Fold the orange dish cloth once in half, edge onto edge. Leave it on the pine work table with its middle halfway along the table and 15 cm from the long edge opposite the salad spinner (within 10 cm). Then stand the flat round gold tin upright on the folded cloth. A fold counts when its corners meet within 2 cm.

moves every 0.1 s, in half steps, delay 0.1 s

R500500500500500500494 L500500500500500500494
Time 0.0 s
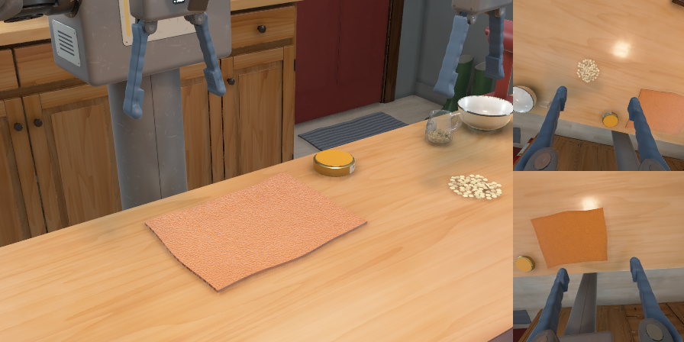C527 R469581459500600500421500438124e394527425 L585587494500600500421500438124e584540576

R502510497500510500500 L482506497500490500500
R505524493502526501488 L457514494499476502488
R505538489503540500500 L433522491500462503500
R508546486503548500494 L421528490500454503489
R508548486503550500500 L415530489500452503500
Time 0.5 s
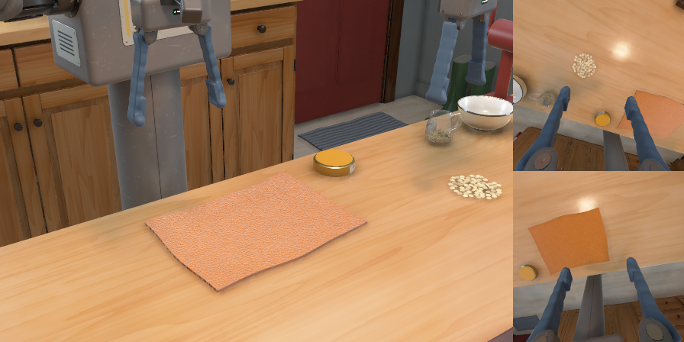C527 R470586458500600501412501453106e394530424 L577590493499600500433499425106e584539575

R508550489503552500494 L415532489500452503494
R508550489503552500500 L417532490499452504500
R508550489501550498494 L417532490499450504494
R505550489503550500500 L417534490499450504500
R505550489503550500494 L417536490500450503494
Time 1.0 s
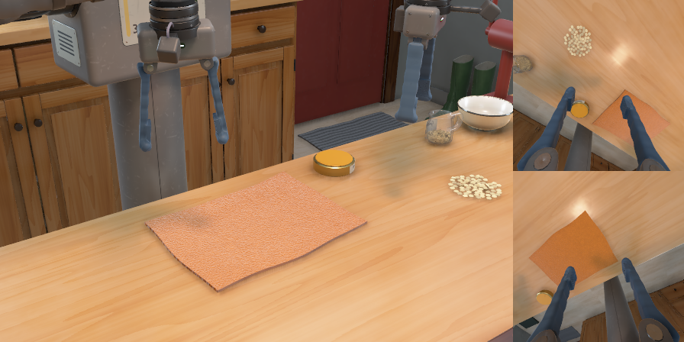C527 R471596455501600503401501488094e394538423 L559597491498600499463499407094e583538572

R505550489503552500500 L418538488501452506500
R507550490501552498494 L419540489501452506494e493506468
R506550492503550500500 L419540489499452504500e493510468
R505550493503550500494 L421544490500452503494
R505550493503550500500 L422544489500450503500
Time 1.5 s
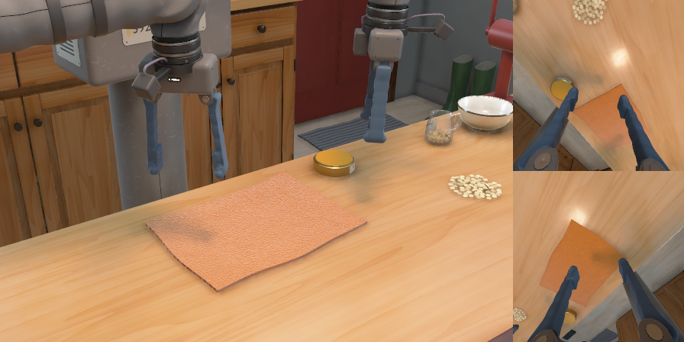C527 R473606454502600505403501524076e393547422 L543605489496600499497499400076e582538565

R505550493501550498494 L424546490499450504494
R505550493501550498500 L425548491499452504500e488494462
R505548493501548498500 L428550491499456504500e475436453
R502546494503546500494 L430552492499458504494e446362437
R502546494503548500500 L435554491500456503500e408308415
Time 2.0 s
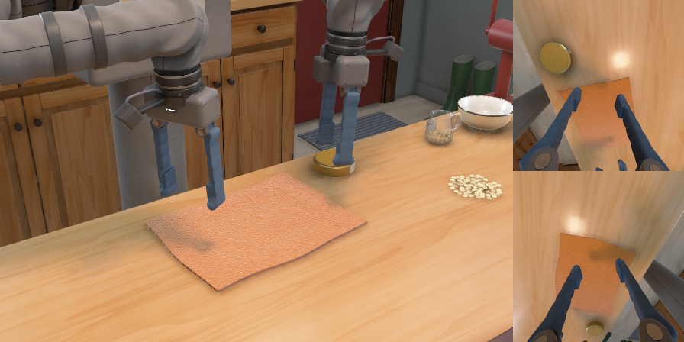C527 R474616452504600505417501556064e392555423 L527615487494600498530499405064e577530555

R501542496503542500500 L451550492499458502500e388316413
R502530497501530498500 L476532495499470502500e411376439
hold
L500504500499494502500
R500500500500500500500
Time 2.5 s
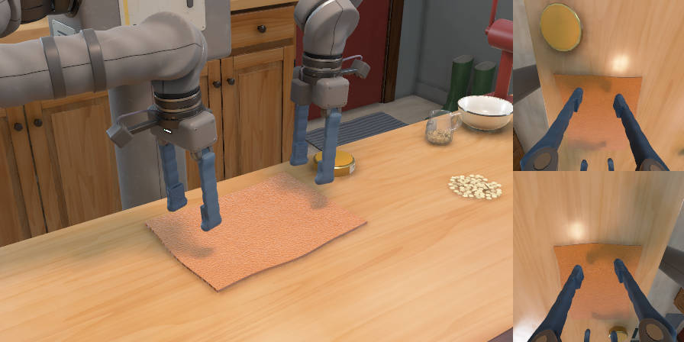C527 R474622452506600505430501572064e390559423 L521622486494600496548500412064e562506544

hold
L500500500
R499502502 L500502500500498500500
R500534500500512500500 L497534500500488500500e468482470
R500572500502526501500 L497574500500472503500e427468431
R500586500503528500500 L500584497500472503500e421476422
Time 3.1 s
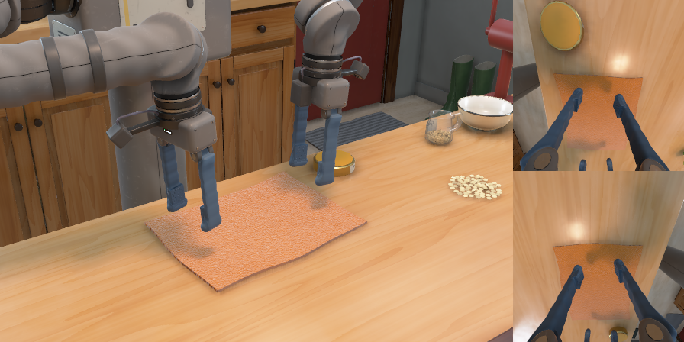C527 R474626452506600505434500575064e390562423 L520627487493600496553500415064e558504540

R500572500 L505568496e449496441
R500542500 L506538499e479506471
L502518501e494506488
L500506500e498502496
Le500504497
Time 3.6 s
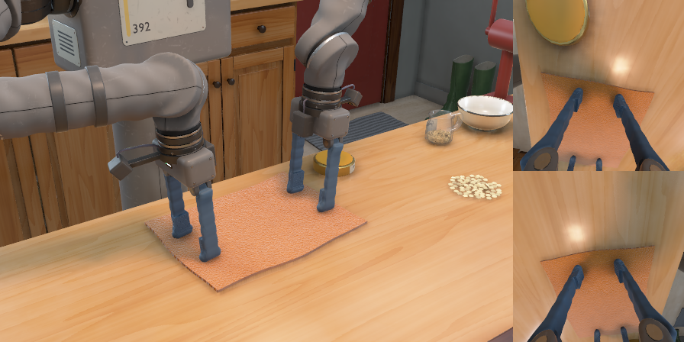C527 R474635452507600505440500580064e389567425 L521635486493600495560500420064e551503533

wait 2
R498506499499502502490 L502504501500500500490
R498506499499502502490 L502506501500500500490
R498506499500500500490 L503506502500500500490
R500508500500500500500
hold
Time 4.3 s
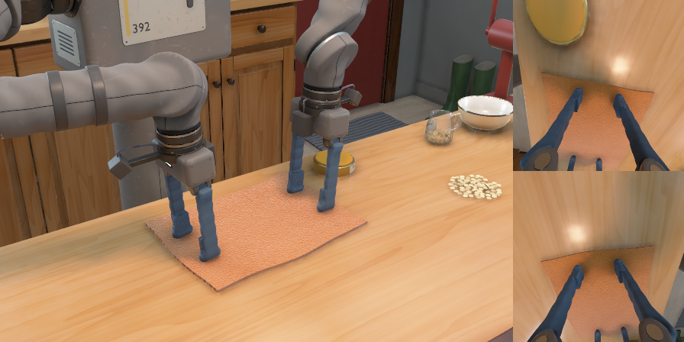C527 R474635452507600505440500580057e390567424 L521635486493600495559500420061e551503533

R500508500500500500490 L502508504503500500490
R500510500500500500490 L502508504503500500490
R500512500500500500490 L502510504502500501490
hold
R499512502502500501490 L505510503500502500490
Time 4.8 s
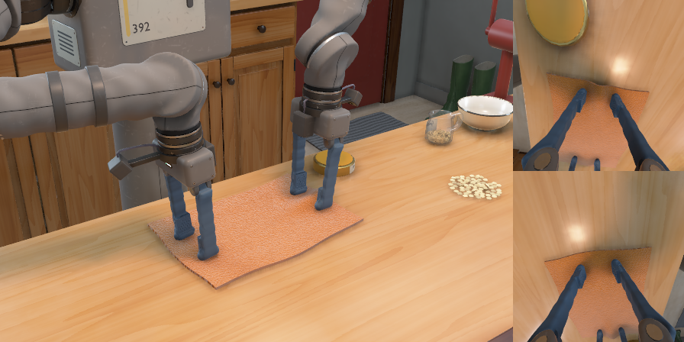C527 R474635452507600504440501580045e390567424 L521635486493600495560500420045e551504533

R499512502502500501490 L504510505501502498490
R499512502502500501490 L502510504503500500490
R499512502500500500490 L502510504502500501490
R499510502 L502508504502500501490
R497506500500500500490 L502504504500500500490
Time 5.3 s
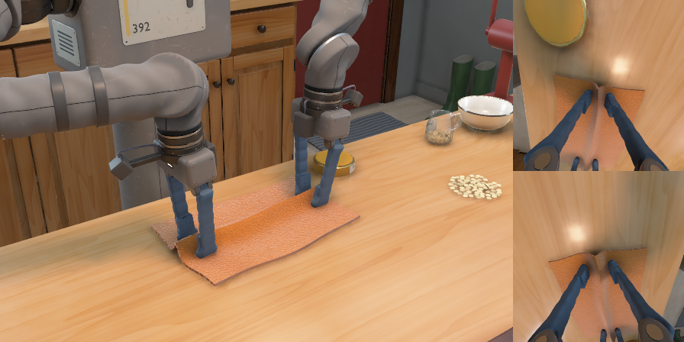C527 R474635452507600505440500580035e390568424 L521635486493600495560501420021e552504533

R497504500502500501490 L500500503501500498492
R497502500502500501490 L500500503501500498492
R498502499500500500490
R498502499500500500492
R498502499500500500492
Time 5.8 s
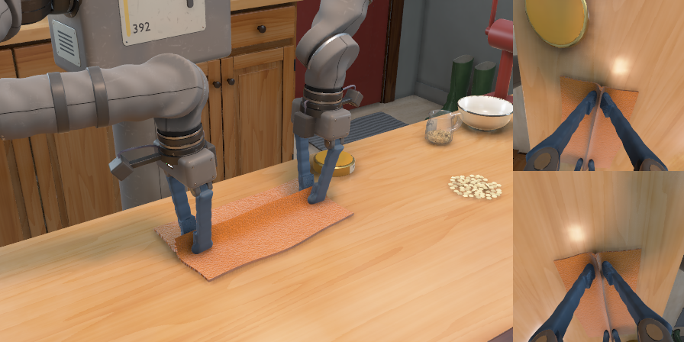C527 R474635452507600505440500580010e390568425 L521635487493600496560500420007e551503533

hold
hold
R489468512 L490468515
R477434525 L479436529e483440537
R465410542 L468412546498500499500e470414550
R456408552 L461408555e461408555
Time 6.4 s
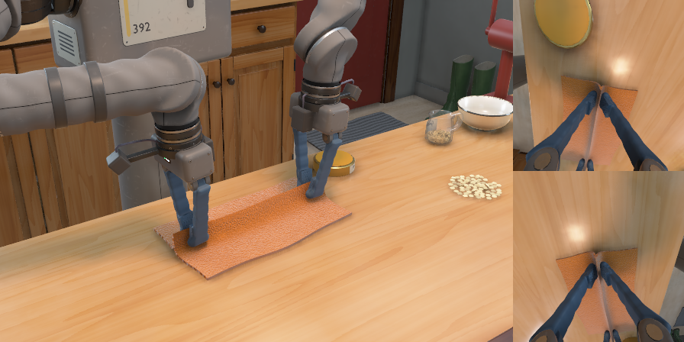C527 R471627455507600505441500580006e388564424 L519627490494600495560500420007e549496537

R448418559 L453418562e452410554
R442426564 L449426569e447416553
R440436568 L446438572e444424548
R443448563 L451450568e446436545
R459468544 L467468550e464458531
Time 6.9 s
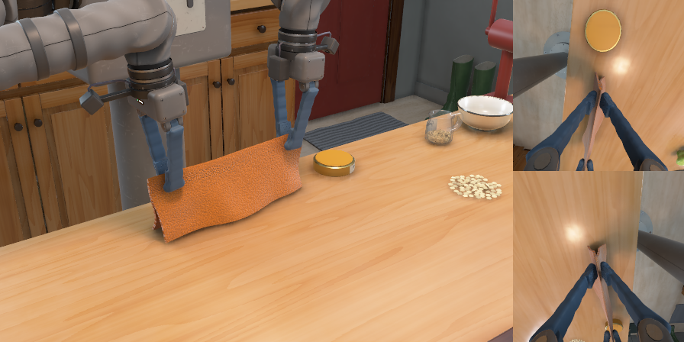C527 R462613467508600505440501580006e384557424 L510613502494600494560499420007e538479548

R478484524 Le483480517
hold
hold
L500500503
hold
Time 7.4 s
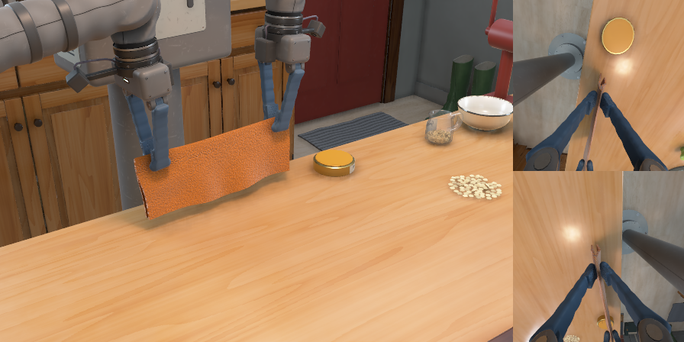C527 R458610471507600505440500580006e384557424 L506610507494600495560499420007e535476550

R503506492502500504500 L506506495503500502500
R519524474510500510500 L521524473513500509500
R535544451520500517500 L538544453523500516500
R549560434528500523500 L552562437529500521500
R555568426530500524500 L557570430530500524500e610650448
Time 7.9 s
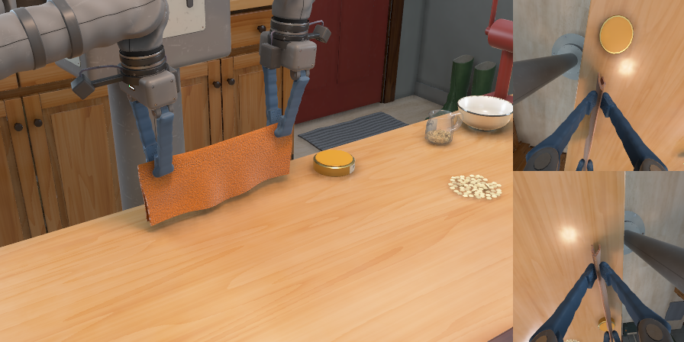C527 R463616465500599514441489580006e386559423 L511616501487599504559511420007e547488545

R555570426530500524500 L558570429530500524500e604670454
R555568426531500522500 L557568430530500524500e589678458
R549558434531500522500 L554560438530500524500e563668459
R538546446528500520524 L543548450527500521523e537640462
R527530463518500513500 L532534466520500514500e519600474
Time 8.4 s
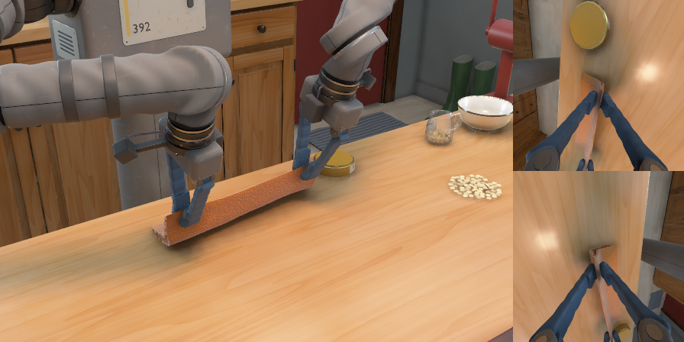C527 R473628452484592536445462574006e400563423 L521628487471592525555538425007e563520535

R516518477 L518520481e511560488
R508510489 L511510491e507530497
Le504512501
hold
hold
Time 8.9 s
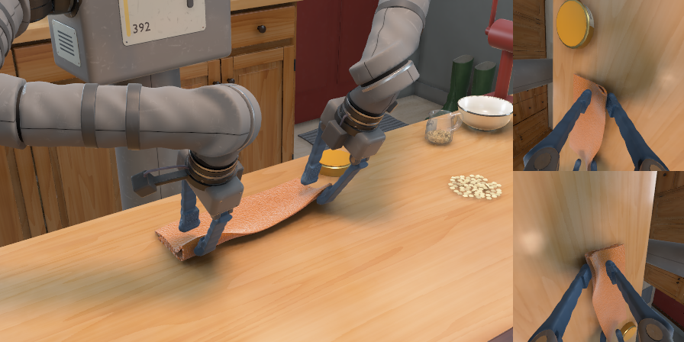C527 R475630449481590539446457572030e404564423 L523630485469590530554543427030e564528534

L500502500
hold
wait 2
R513506482487500491500 L513506482487500491500
R526512464474500481500 L526510464474500481500
R540514447463500473500e480506501 L540512447463500473500
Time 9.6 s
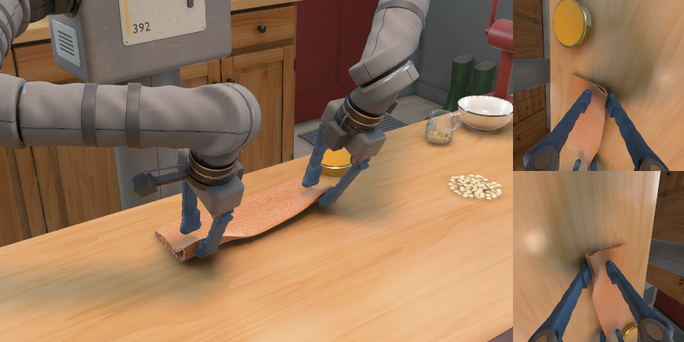C527 R477631445487594531444467576030e403564423 L526631481474594522556533424030e565527534

R544506438462500471500 L547506445461500472500
R528472444469500475500 L544474470469506475500
R502432455478500482540 L535440510480512481540
R464410474485500490540 L522428562488518486540
R430408487490500493540 L514436601491520489540
